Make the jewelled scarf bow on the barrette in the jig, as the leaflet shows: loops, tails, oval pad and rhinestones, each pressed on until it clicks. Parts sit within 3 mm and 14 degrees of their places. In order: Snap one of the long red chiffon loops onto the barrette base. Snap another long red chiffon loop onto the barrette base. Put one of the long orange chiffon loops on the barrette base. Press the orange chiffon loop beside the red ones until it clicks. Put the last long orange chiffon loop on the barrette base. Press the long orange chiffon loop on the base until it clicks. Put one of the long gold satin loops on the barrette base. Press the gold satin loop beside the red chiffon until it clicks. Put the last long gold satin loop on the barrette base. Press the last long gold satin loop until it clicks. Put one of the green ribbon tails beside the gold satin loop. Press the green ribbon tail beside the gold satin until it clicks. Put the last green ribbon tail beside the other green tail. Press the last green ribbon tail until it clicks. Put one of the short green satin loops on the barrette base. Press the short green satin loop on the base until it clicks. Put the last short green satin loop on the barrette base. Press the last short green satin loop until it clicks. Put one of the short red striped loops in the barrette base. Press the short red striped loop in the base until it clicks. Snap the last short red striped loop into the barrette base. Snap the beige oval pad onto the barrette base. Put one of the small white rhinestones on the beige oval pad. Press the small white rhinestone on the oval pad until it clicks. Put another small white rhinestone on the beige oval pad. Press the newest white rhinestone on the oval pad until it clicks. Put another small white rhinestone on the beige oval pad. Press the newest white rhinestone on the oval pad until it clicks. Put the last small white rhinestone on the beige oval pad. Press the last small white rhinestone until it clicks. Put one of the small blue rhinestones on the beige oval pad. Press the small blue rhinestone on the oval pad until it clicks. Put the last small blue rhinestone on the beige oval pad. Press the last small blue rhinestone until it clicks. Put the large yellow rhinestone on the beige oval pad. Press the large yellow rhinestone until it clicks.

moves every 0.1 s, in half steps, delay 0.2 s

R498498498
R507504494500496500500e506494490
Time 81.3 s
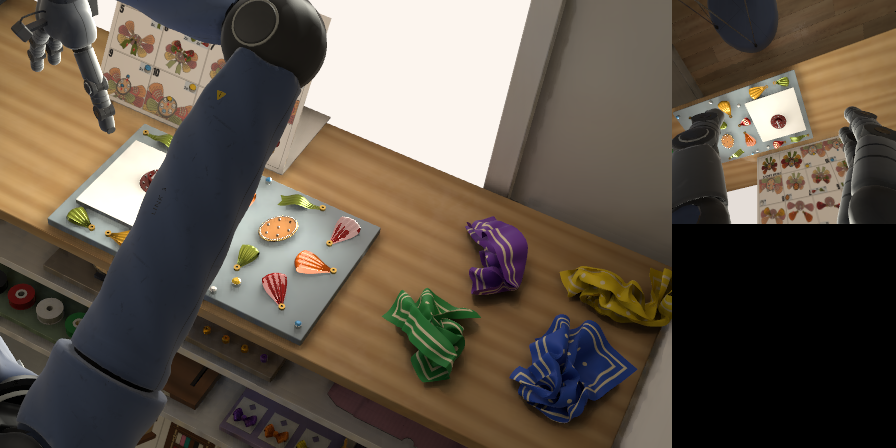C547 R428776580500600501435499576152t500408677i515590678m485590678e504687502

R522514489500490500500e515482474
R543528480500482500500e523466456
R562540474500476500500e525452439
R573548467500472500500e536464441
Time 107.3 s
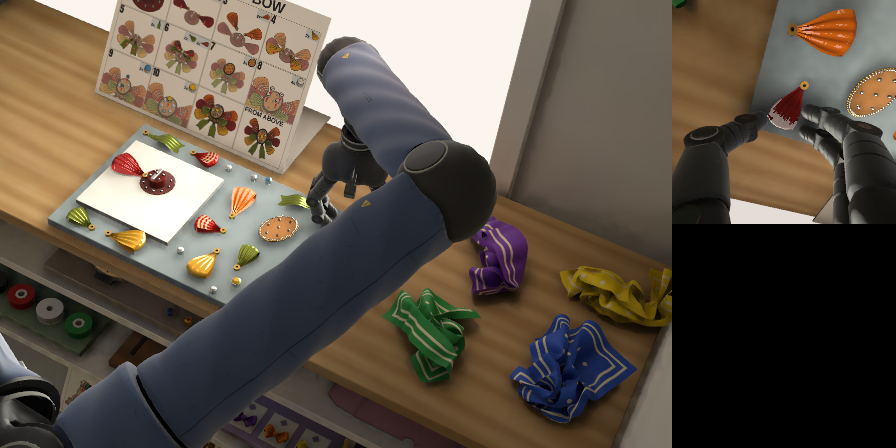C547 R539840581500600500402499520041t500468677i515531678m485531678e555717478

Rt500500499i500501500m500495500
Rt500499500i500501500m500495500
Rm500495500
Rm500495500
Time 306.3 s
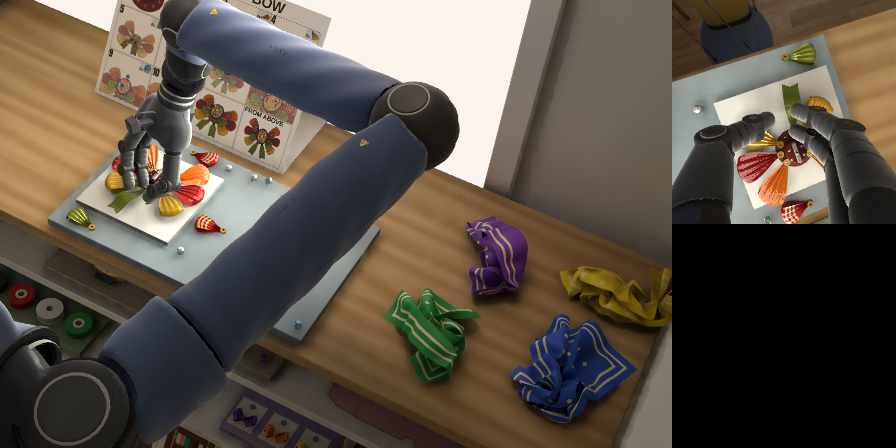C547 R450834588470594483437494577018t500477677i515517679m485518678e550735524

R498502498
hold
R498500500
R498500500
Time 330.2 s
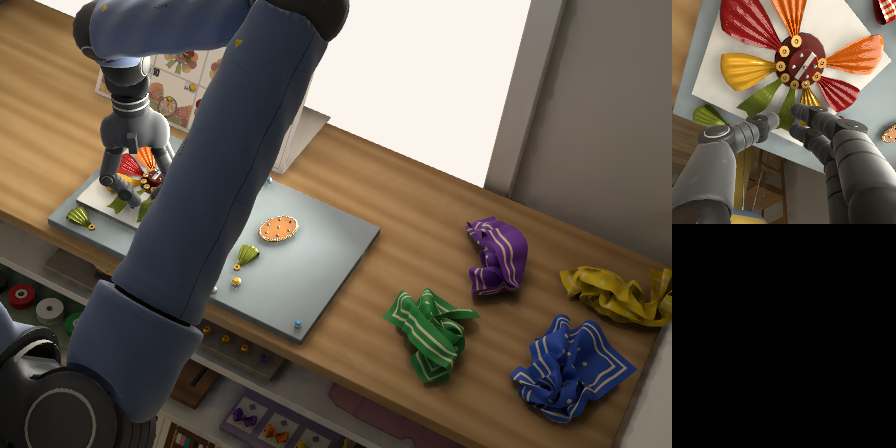C547 R452836582510598484599492507014t500481675i515518679m485517679e510691528

hold
hold
hold
R498494500
R498488500
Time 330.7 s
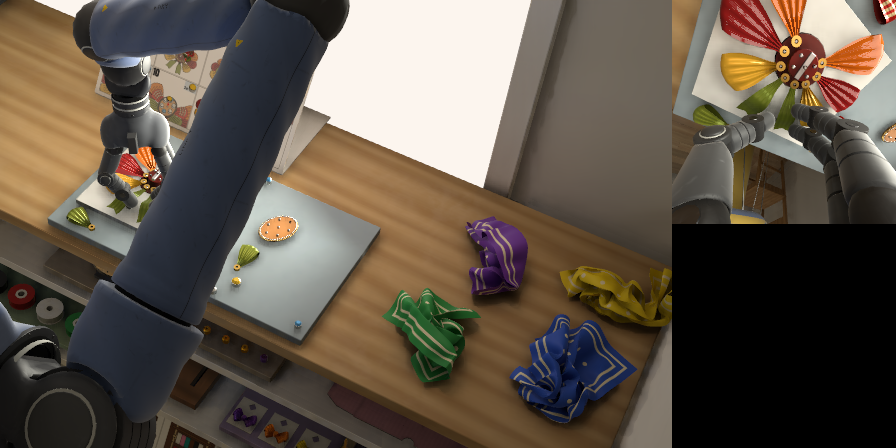C547 R452836582509598484599492507019t500476676i515518678m485517679e510691528

R497480505495500505500
R496478509488500511500
R495484515483500516500m500501500
R496492517481500517500
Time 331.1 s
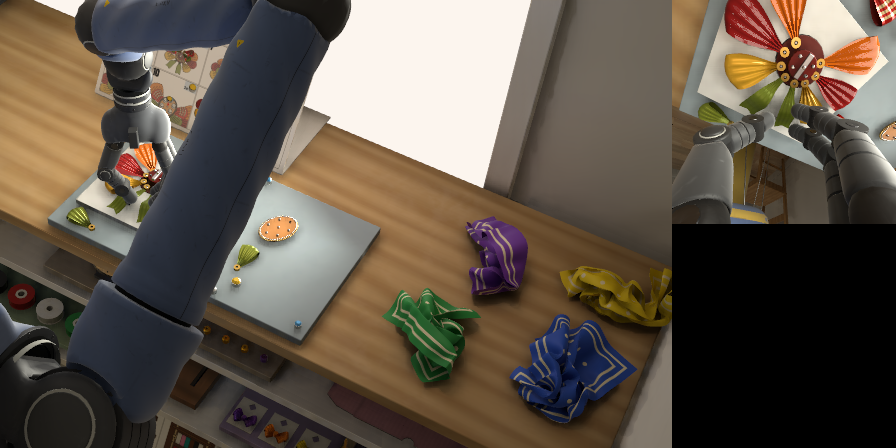C547 R451832583506598480600496508019t500476676i515518678m485517679e512691528

R496494519479500517500
R494496520481500517500
R493504516487500513500
R494512512
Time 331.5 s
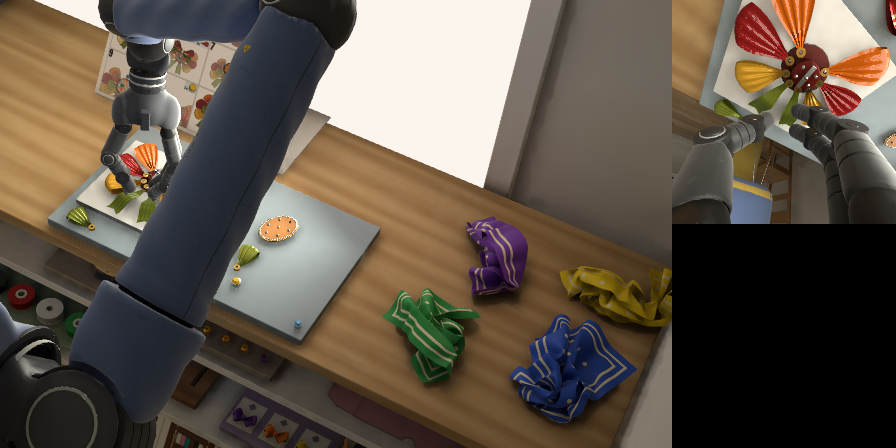C547 R451831587493594466599510507019t500476676i515518678m485518679e513697531

R497510505498500502500
R498506502
hold
hold
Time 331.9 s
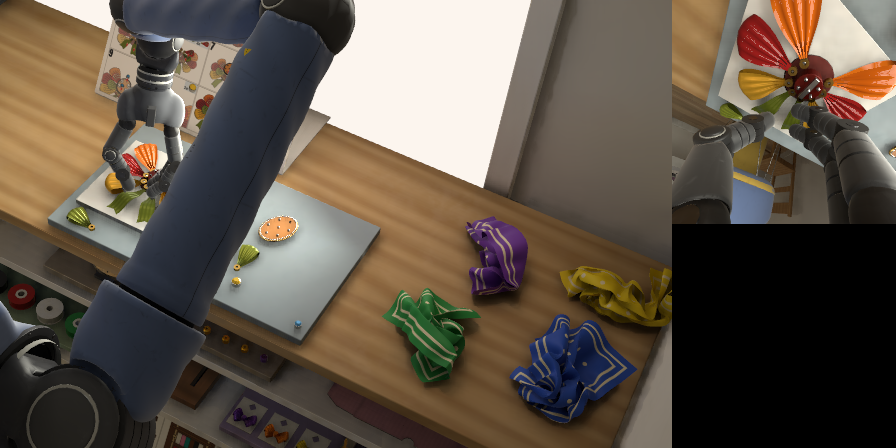C547 R450833588490592463599513507019t500476676i515518678m485518679e513700533

R498498498
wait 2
R498500498
R498504498
R496506501
R496504501
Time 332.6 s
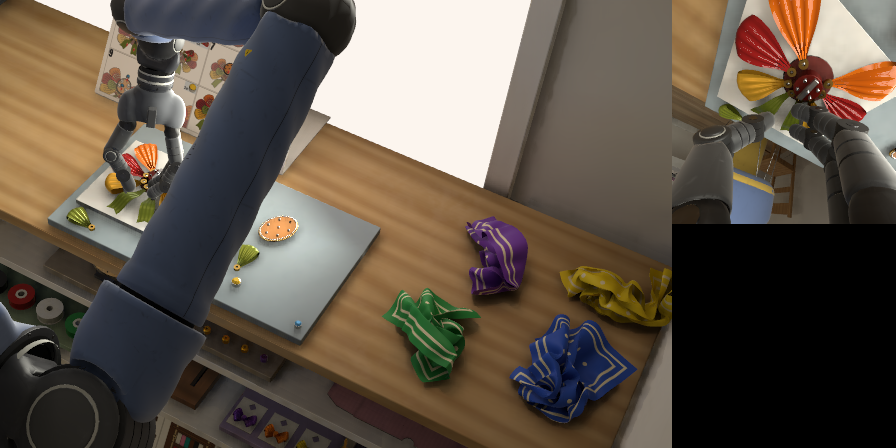C547 R450834588490593463599513507019t500476676i515518678m485518679e513700533

R498504498
R498504498
R498504500i500501501
R498504500
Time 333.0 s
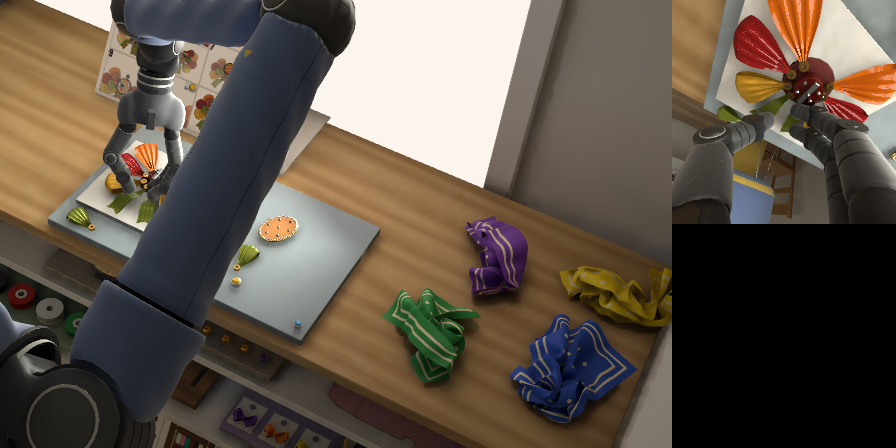C547 R450835588490593463599513507019t500476676i515517677m485518679e513701534

hold
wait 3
R498502498498500500500
hold
hold
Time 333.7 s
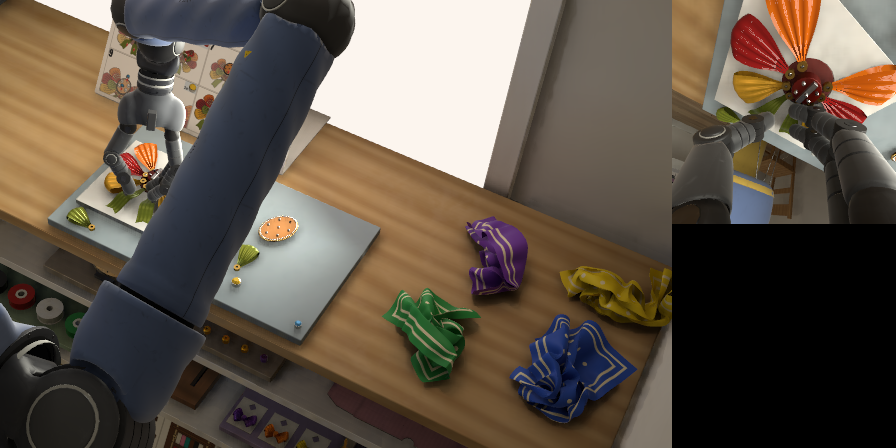C547 R450835589490593464599513507018t500476676i515515676m485518679e513701534

R498496498
R497490497500500500500
R497482497
R497476495
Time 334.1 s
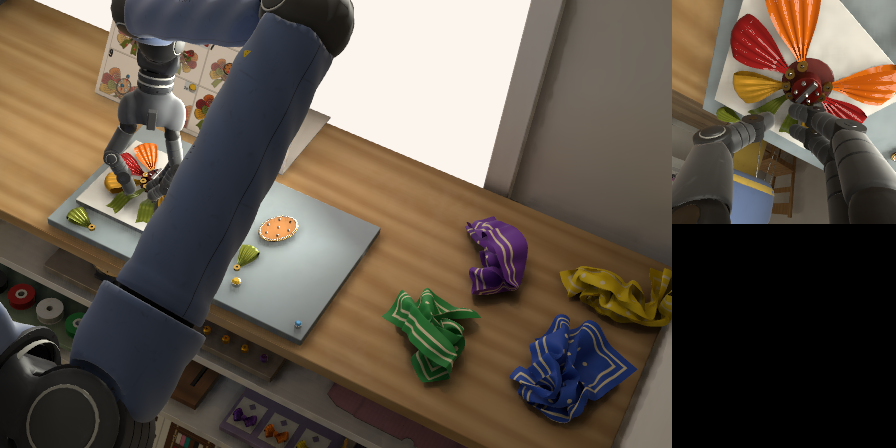C547 R450835589490592463599513507018t500476676i515516677m485518679e513701534

R497476495
R497482495
R495490497
hold
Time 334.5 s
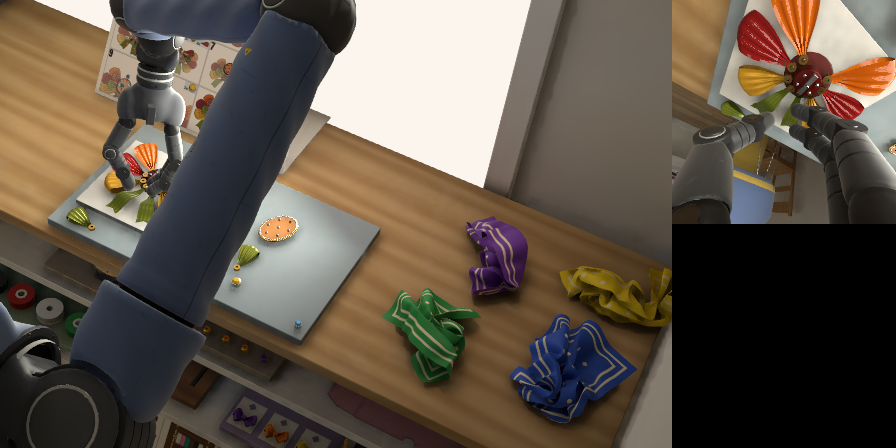C547 R450831588490592463599513507019t500476676i515518678m485518679e513698532

hold
hold
R496486493t500497500i500507500m500508499e495488495
R493476485504498499500
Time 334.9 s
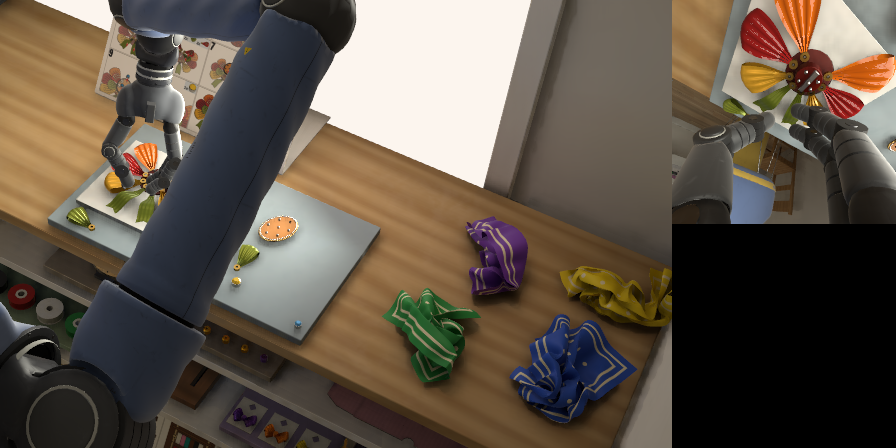C547 R450830588490592463599513507019t500476676i515518678m485518679e513698532

R480478482509488496500i500506500m500506500
R465488481515478495500
R458494485521476493500
R458496485521476493500
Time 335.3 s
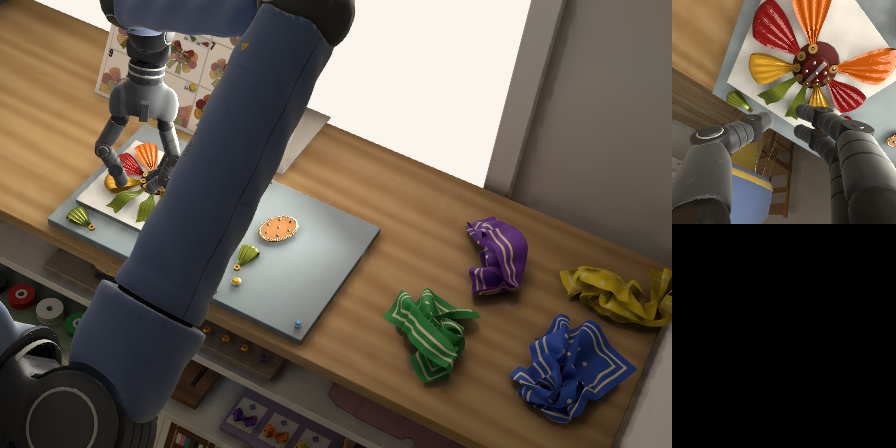C547 R446827584495595468598510516029t500474676i515525678m485525678e510692529

R460496484521474493500
R458496487521474493500
R458498485521476493500
R457498483521476493500
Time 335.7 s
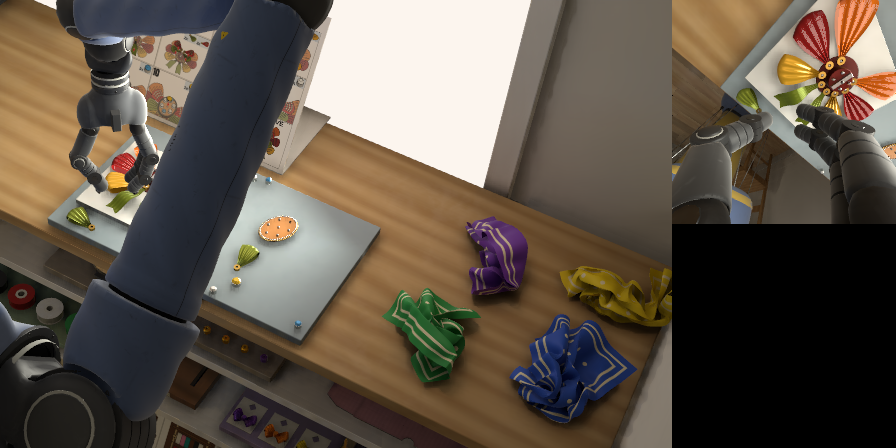C547 R438827582505599484594501535029t500473676i515525678m485525678e503685527

R459498482521474493500
R459498482519474494500
R459498482520474496500
R460500484520476496500
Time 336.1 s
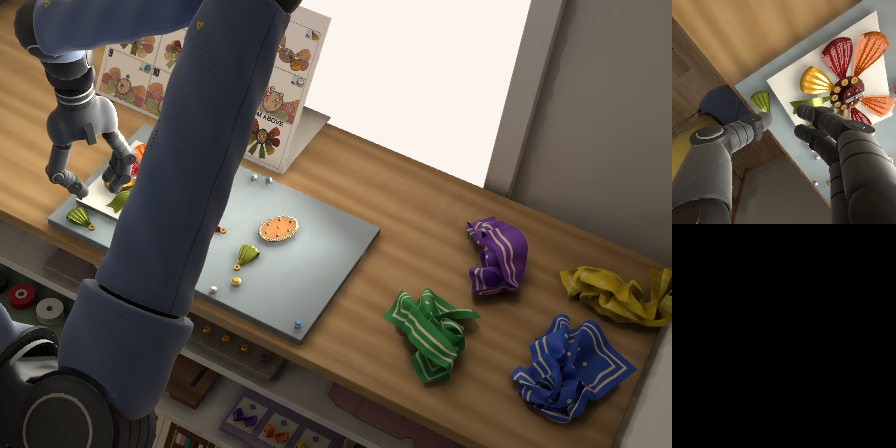C547 R430827579511599500585490552029t500473676i515525678m485525678e495679525

R464506485517482494500
R468514487511486495500
R479514488506492499500
R490512492
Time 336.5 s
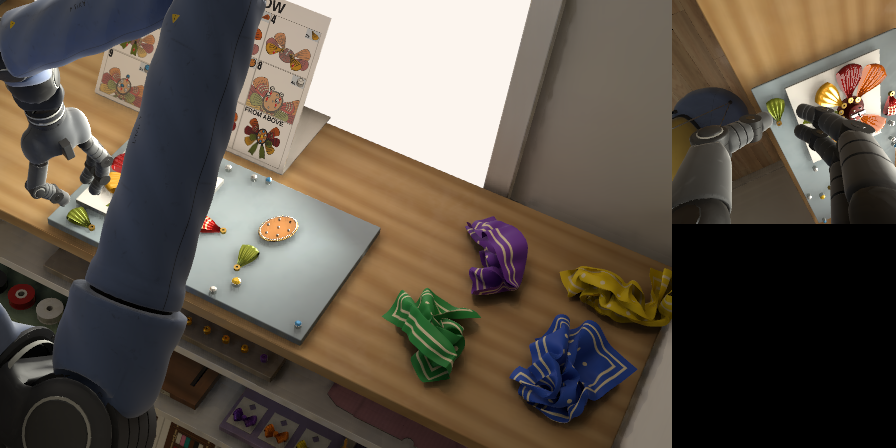C547 R422828576514598514576480562029t500473676i515525678m485525678e488676525

R497506495
R497502497
hold
hold
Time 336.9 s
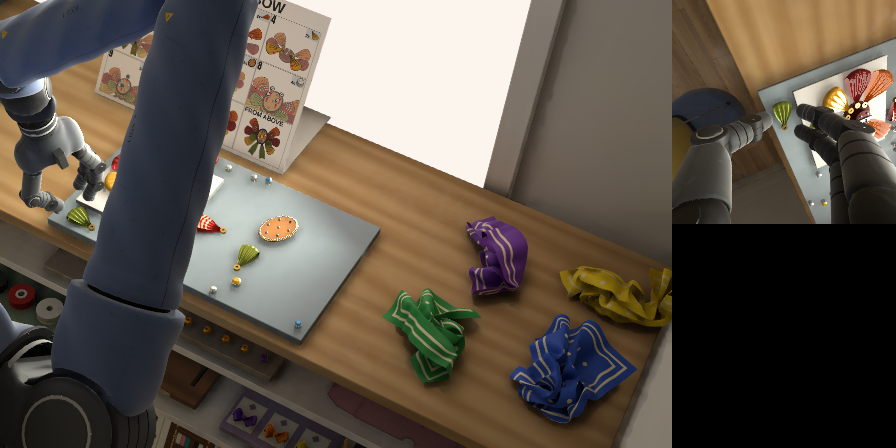C547 R421830575514598515576480562029t500473676i515525678m485525678e487677526

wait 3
R500502498
R500506498502498500500
R498512498
R497518497
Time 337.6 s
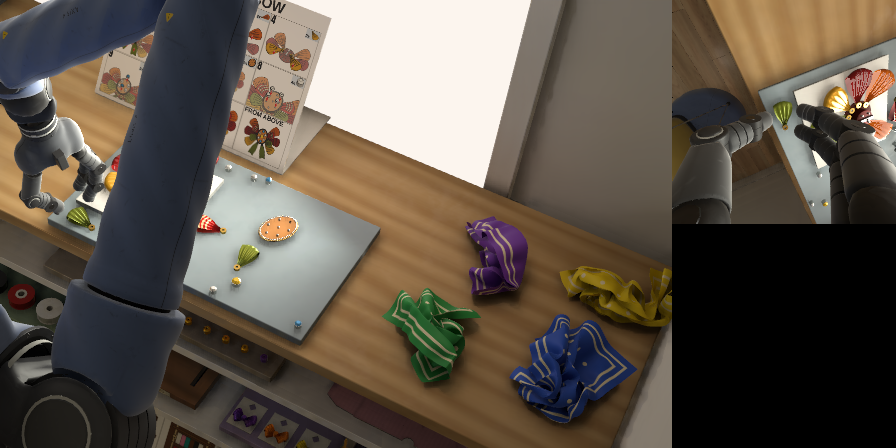C547 R422831575514598515575480563029t500473676i515525678m485525678e487678526

R497520497502498500500e492510510
R498518498
R498516498
R500518498
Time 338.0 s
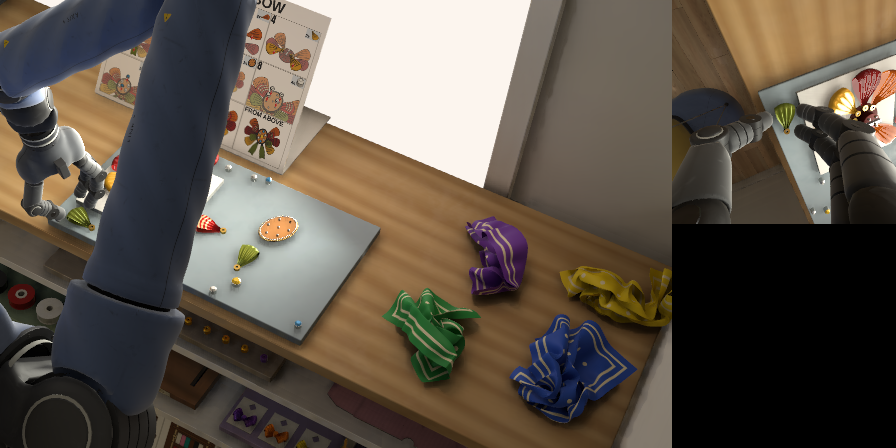C547 R421835575514598517574479563029t500473676i515525678m485525678e486679528

R500516498
R498512498
R498508498
hold
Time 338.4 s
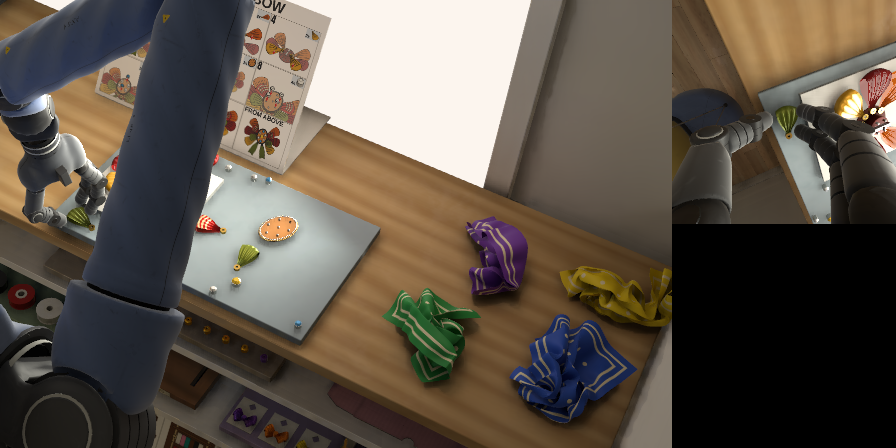C547 R422839575514598517574479563029t500473676i515525678m485525678e486682530

hold
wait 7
Rt500504500i500495500m500495500
hold
Rt500504500i500495500m500494500
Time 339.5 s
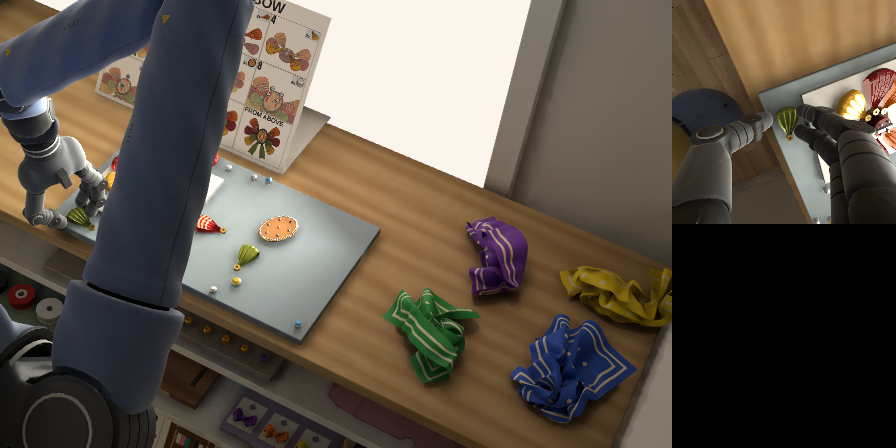C547 R422840575514598517574479563028t500474676i515525678m485525678e486682531

Rt500499500i500495500m500494500
Ri500495500m500494500
Ri500495500m500494500
Ri500499500m500494500
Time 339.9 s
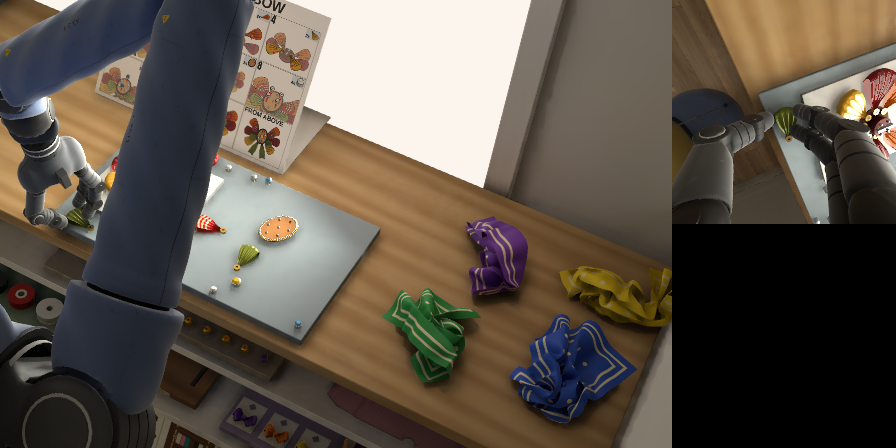C547 R422840575513598517574479563021t500474677i515519678m485517678e486682531

R498500498m500494500
Rm500494500
Rm500493499
Rt500503499i500497499m500496498
Rt500505499i500496499m500496498
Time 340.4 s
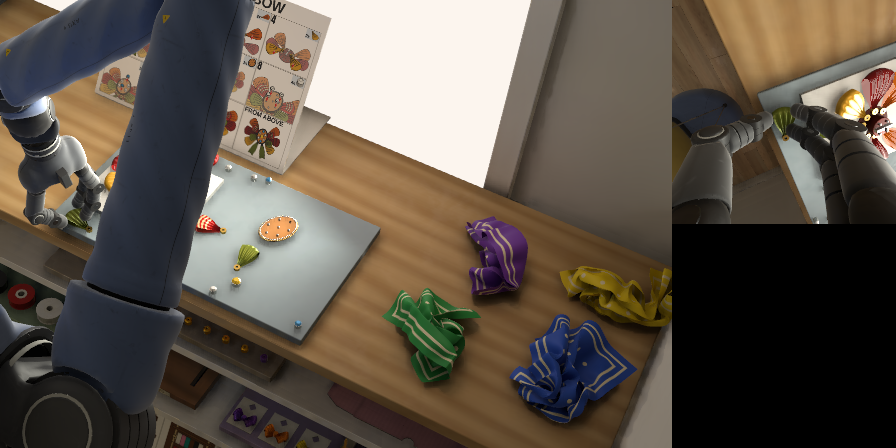C547 R422839575514598517574479563019t500474677i515518678m485513679e486682531

hold
hold
hold
Rm500496498
hold
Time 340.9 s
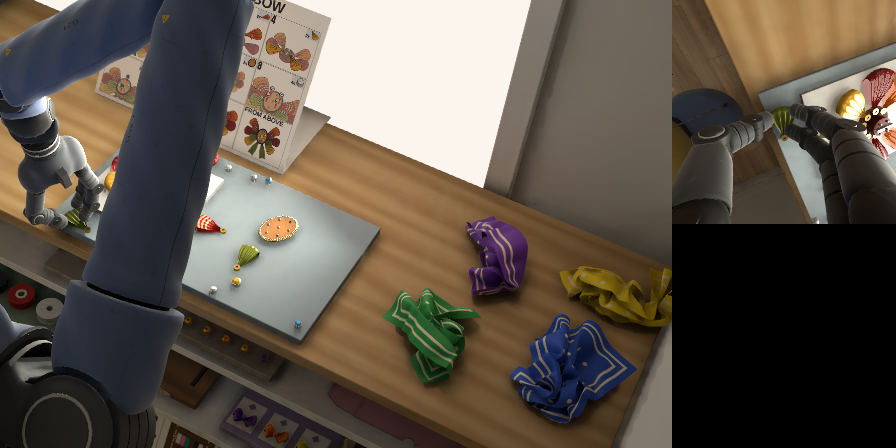C547 R422840575514598517574479563017t500475677i515516678m485512679e486682531

hold
hold
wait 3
R498498500
R498496498
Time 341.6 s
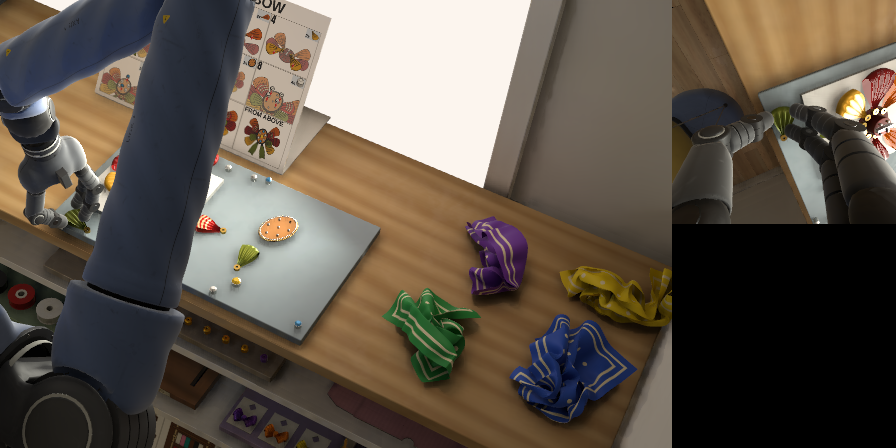C547 R422840575513598517574479563017t500475677i515516678m485512678e486682531

R498490500
R496486501
R496482499500504498500
R498476498500510498500
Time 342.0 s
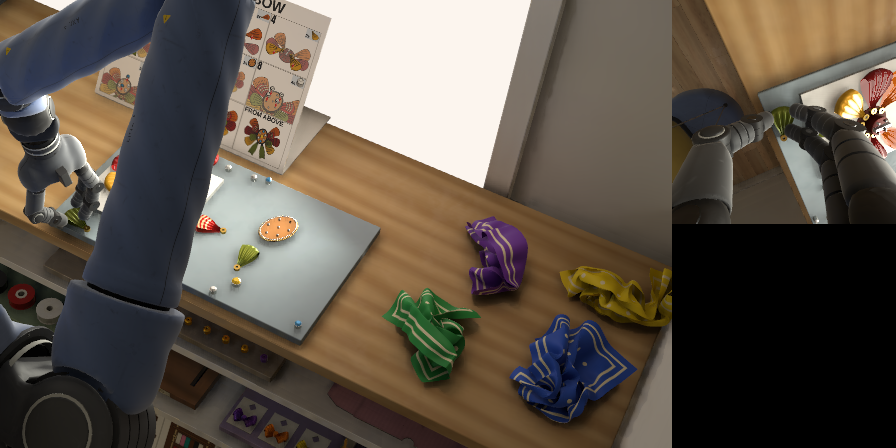C547 R422838575513598517574479563017t500475677i515516678m485512678e486681530

R498470500500520500500
R498468500500528500500
R502466502500534500500
R505466503500536500500e498490490
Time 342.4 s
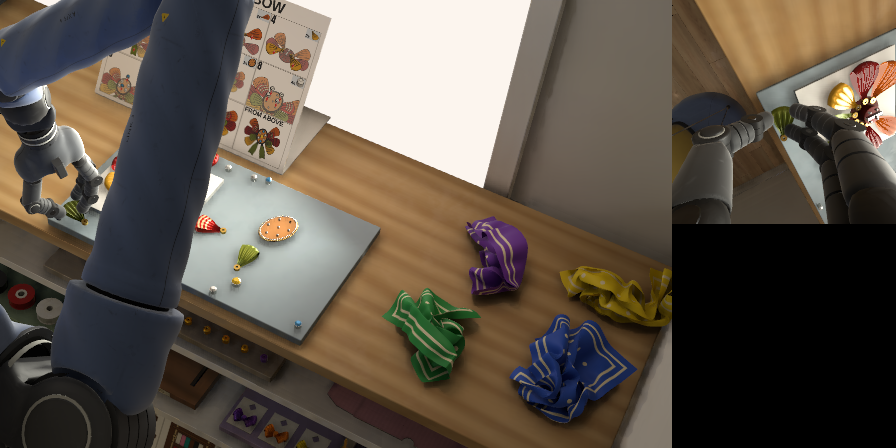C547 R422832575516598515582479553017t500475677i515516678m485512678e486679528

R507470505500534500500
R507474505500532498500
R507482503500526498500
R504490501500516500500
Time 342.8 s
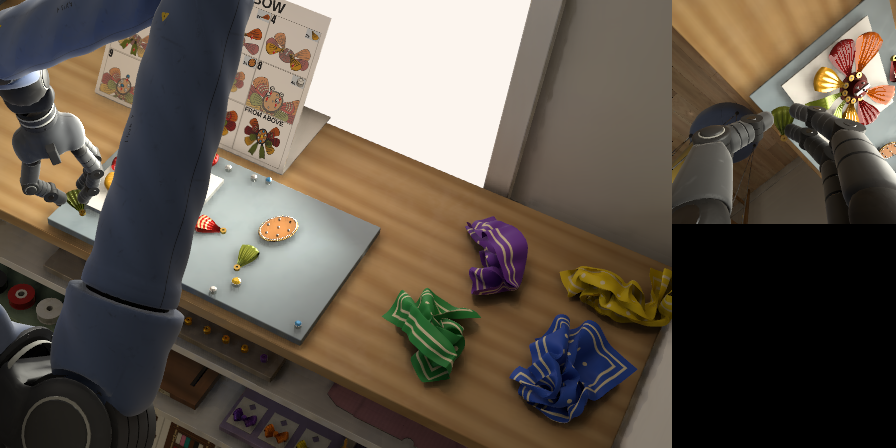C547 R424826576519598510593479530017t500475677i515516678m485512678e486677526

R500496500500508500500
hold
R498498498
hold
